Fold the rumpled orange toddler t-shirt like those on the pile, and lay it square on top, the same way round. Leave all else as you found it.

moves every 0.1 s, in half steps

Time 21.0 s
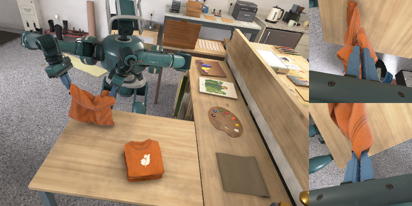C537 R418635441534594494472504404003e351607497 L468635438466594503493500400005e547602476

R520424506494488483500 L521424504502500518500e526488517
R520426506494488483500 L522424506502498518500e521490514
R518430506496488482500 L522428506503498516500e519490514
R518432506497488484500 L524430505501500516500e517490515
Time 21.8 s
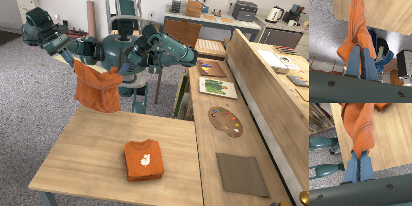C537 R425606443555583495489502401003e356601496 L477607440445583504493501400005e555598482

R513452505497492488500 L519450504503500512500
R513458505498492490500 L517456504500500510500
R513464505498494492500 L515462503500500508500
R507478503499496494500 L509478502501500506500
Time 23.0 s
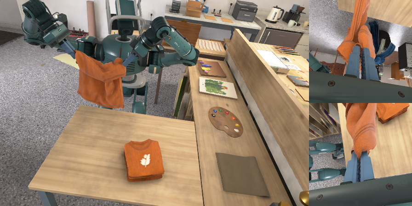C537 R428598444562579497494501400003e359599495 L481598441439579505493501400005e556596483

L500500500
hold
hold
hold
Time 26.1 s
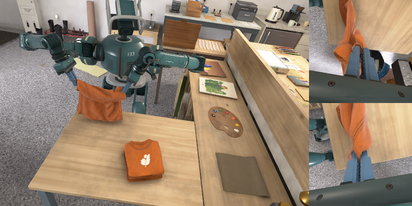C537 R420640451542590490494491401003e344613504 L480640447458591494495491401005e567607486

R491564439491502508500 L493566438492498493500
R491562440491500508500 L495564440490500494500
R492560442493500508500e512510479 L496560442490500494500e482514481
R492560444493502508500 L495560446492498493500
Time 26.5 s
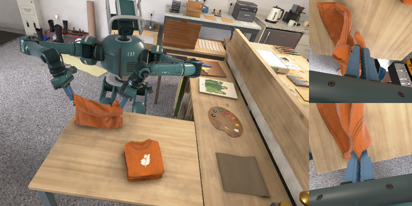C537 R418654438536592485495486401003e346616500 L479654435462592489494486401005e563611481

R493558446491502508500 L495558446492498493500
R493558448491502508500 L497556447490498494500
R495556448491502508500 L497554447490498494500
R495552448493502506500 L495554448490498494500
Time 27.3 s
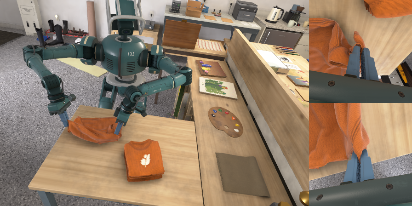C537 R416675418526593476495476403003e354623489 L478675414471593479495476403005e552619472

R493542450493502506500 L495542450493498495500
R494540452493502506500 L496540452492498493500
R494538454493502508500 L496538454492498493495
R495534456493502508500 L497534456493498495500
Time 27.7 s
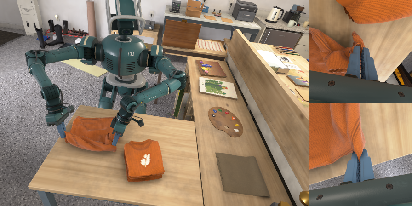C537 R415685407521593471495471404003e359627484 L477685403476593473495471404003e545624468

R495532458493502506500 L497532458493498495500
R494528460493502506500 L496528460493498495500
R494526462495502505500 L496526462493498495500
R496522464495502505500e525502484 L497522466493498495500
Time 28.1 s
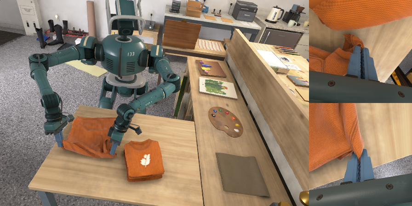C537 R413691398517593467495467406003e364630480 L476691395480593469495467406003e538628466

R498520470495502503500e520504488 L498520470
R498512482 L496510480496500499500
hold
L500500500
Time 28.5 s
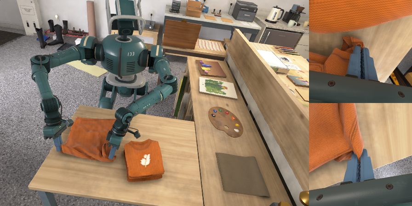C537 R413693395516592465495466406003e367631478 L476693392481592467495465406003e535630465

hold
hold
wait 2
R500500500500500500513 L500500500500500500513
hold
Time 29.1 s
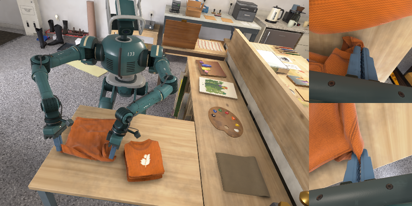C537 R413693395516592465495466406008e367631478 L476693392481592467495465406006e535630465

hold
hold
R500500500500500500517 L500500500500500500517
hold
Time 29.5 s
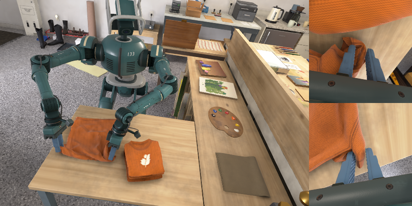C537 R413693395516592465495466406025e367631478 L476693392481592467495465406025e535630465

hold
hold
hold
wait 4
R498478502502500502500 L500478502502500498500
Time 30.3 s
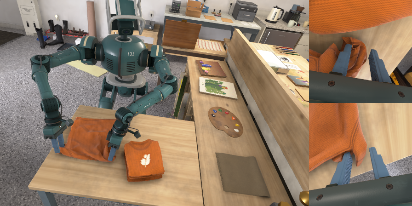C537 R413693395516593465495466406033e367631478 L476693392481592467495466406033e535630465

R495456507503502503504 L501456506503498497504e496470501
R494440511503502503500 L502440510503498497500e498460502
R495440515505502503500 L503440516505500497506
R496444519507500503500 L506446519507500494500
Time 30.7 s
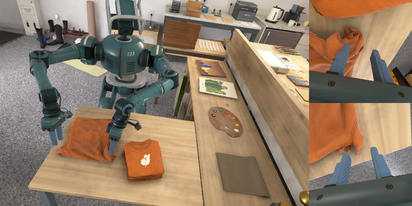C537 R412681398513594468494468405037e366625479 L476681394483594470495469405039e535623466

R495454526509502504500 L505454525507500494500
R495464536511506506500 L504464540509500494500
R500472547515510505503 L502472555513500493500
R503478563517510504500 L498478574515500493500e517470511
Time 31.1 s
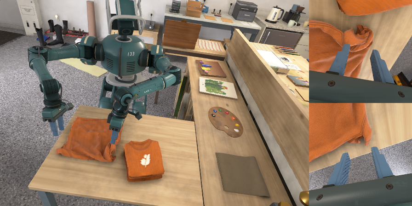C537 R412674405509596474491475404040e365620481 L477674401487596476494475403039e537618467

R505482572517510504500 L494482587516502490500e517468513
R509486580518512506500 L493488600516502490500e519472512
R511490579516512507500 L493492600517502492500e519478510
R512496575515510505500 L494498595515502493500
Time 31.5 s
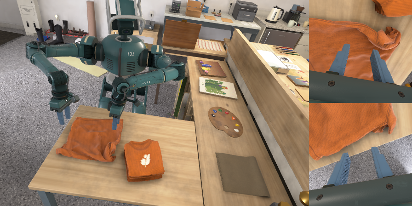C537 R414671423503599486483487402040e361616485 L475671423493599488491487401039e541612470

R509502572513510501500 L495500589511502494500
R510506565511510502500 L494508585509502494500
R509510561509508502500 L495512581509504494500e508490507
R510516557509508502500 L496516575509504496500
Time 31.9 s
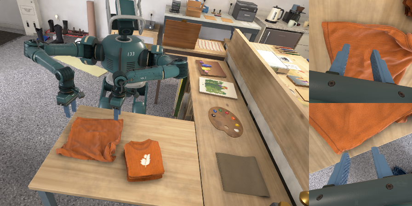C537 R416672436501600493477494403040e358615488 L474672441497600494488493401039e544610471

R509518553509508502500e490496510 L495518571507504496500
R508518547508508500500 L496520566507502496500
R507520543506506501500 L497520560507502496500
R508522539506506501500 L497520552505502497500
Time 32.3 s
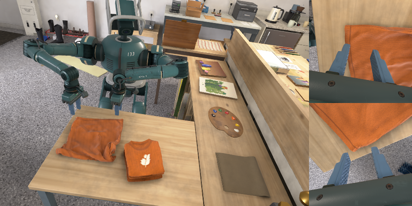C537 R417676446500600498472498404040e356615490 L473676454499600499487498401039e545610472

R507518531504504501500 L497518542503502497500
R504510518 L499512525
R499504506502502500500
hold
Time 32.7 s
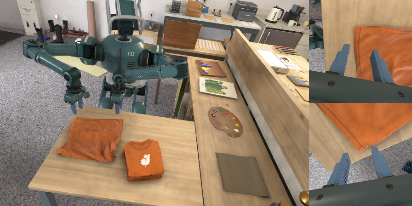C537 R418678449500600500470500405040e355616490 L472678459500600499486499401039e545610471

R500500500 L500500500
R500502500 L500502500
R498510502498498500500 L500510502
R497520505 L502518502498500500503e500500500
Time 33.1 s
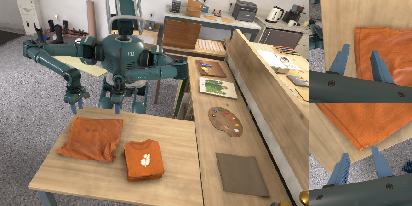C537 R418680450500600499470499405040e355616490 L472680459500600499486499401039e545611471

R497528505497498503500 L505526503
R497532505497498503503 L507530503496498501500
R495536505494498501500 L505536503496496501500
R495540503 L504538501494498501500
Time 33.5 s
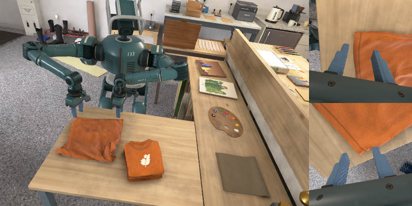C537 R417687451499600496471496404043e354619490 L473686460500600497488497401042e545613471

R497542503496498501500 L502540502494498501500
R498540500494498501500 L502540500
R498538500 L500538500498498500500
R498536500e505506495 L500534500
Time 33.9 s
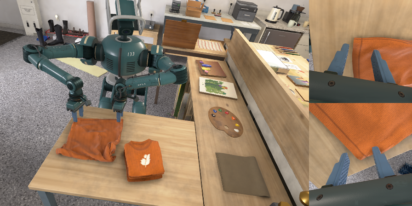C537 R416695451498600494472493404043e353622490 L474695460499600494489494401042e545617470

R500532500e503508495 L500530502
R502524500e503508495 L502526502
R500514500 L500514500
hold
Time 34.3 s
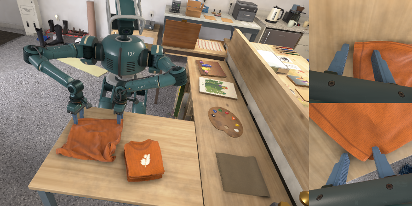C537 R416699451498600493472492404043e354623489 L474698460499600494489494401042e544619469

hold
hold
R500506500502500500495 L500504498500500500495
hold
hold
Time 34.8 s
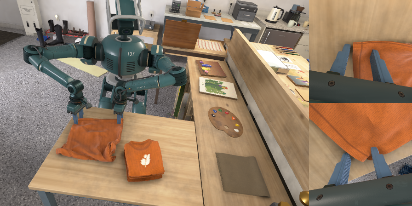C537 R416699451498600493472492404038e354623489 L474698460500600495489495401037e544619469

L499504496498500500500
R500508502502500500493 L499504496498500500493
hold
hold
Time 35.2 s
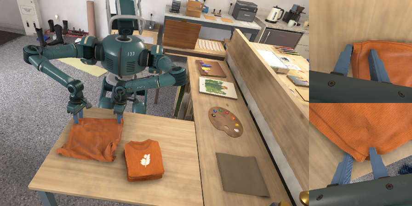C537 R416699451498600492472492404032e354623489 L474698460500600494489494401031e544619469

hold
R499508504502500500493 L499504496498500500493
hold
hold
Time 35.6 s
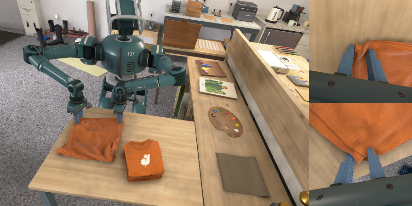C537 R416698451498600492472491404025e354623489 L474698460499600494489494401024e544619469

hold
R500508502504500499493 L500504498500500500494
hold
R499508504
hold
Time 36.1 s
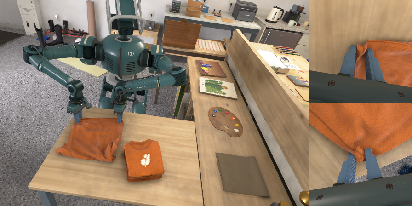C537 R416698451498600492472492404018e354623489 L474698460499600493489493401018e544619469

R499508504502500502494 L500504502502500500493
hold
L500504502
R501508504504500499500
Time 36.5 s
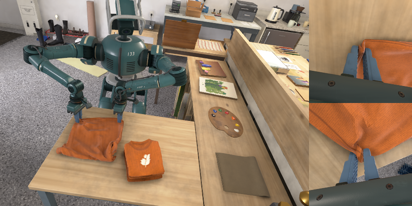C537 R416698451497600492472491404013e354623489 L474698460499600493489493401011e544619469

R501508504504500499495 L500504502500500500497
L500504502500500500497
L500504502502500500497
hold
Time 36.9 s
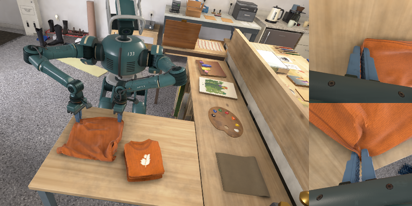C537 R416698451498600492472492404006e354623489 L474698460499600493489493401003e544619469

R499510504502500500495
hold
hold
L500504500500500500490
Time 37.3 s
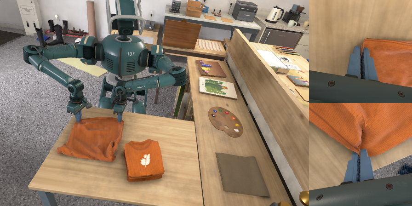C537 R416698451498600492472492404003e354623489 L474698460499600493489493401003e544619469

hold
hold
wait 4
R498494498 L500490490500500500500
R495480495498500500500 L497474478498502500500
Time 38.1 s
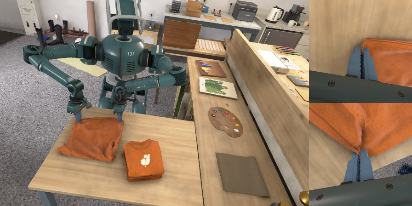C537 R416698451498600493472492404002e354623489 L474698459499600493489493401003e544619469

R494464489494500501500 L494460471494502501500e499474506
R493454487495500503500 L493454467492502502500
R493450487495500503500 L494450464492502500500
R495448485492500502500 L496448460492504500500
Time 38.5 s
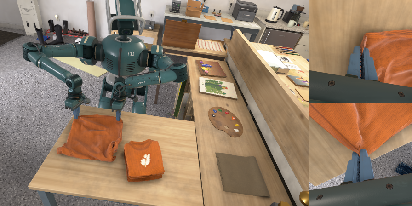C537 R415689448496599489472488405002e353620491 L473689452499599488487488402003e544614470

R494444483490500502500 L495442458490504502500
R494440481491500504500 L496440454488504503500
R495436478487500505500 L496436452484504503500e500470510
R497434478483498506500 L497434449482506504500e503468512
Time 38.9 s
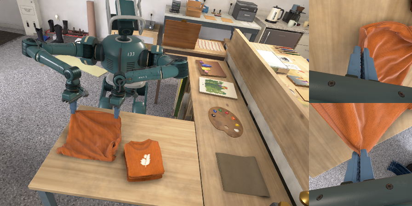C537 R414677444494598481473480406002e353615493 L472676443496598480485480403003e545609472

R501432477481498506500 L501430447480506504500
R505430474479498507500 L504428444478506505500
R506426470479500507500e513462505 L503426440478506505500
R508424470479500507500 L503424440478506505500
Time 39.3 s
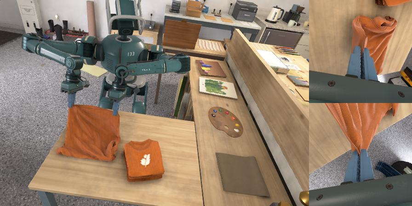C537 R415662439490594467475466410002e354608494 L472661431492594466481465408003e546604475

R508424470479500507500 L502424442477506505500
R509424467478498505500 L500424441477506505500e503476512
R505422466477498505500 L498422441477506505500
R503422465477500507500 L494422442478506505500
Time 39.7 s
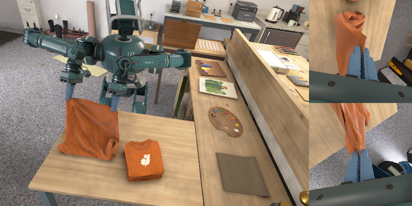C537 R416645432487587453477451416002e358601494 L473645418487587452479451416003e547599477

R500424461479500507500 L492424444478504505500
R497424460479500507500 L490422445478502505500
R493424459479500507500 L488424445478500505500
R491426457478500505500e514476507 L487424448479500507500e477482505
